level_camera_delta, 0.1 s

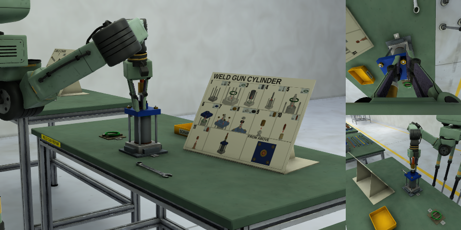R -110 235 1603, 2 99 14, -94 7 -33, 13. Base. Camera 408, 0 17 99, 100 0 0

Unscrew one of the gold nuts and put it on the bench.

R501500500500500500497 B500500500
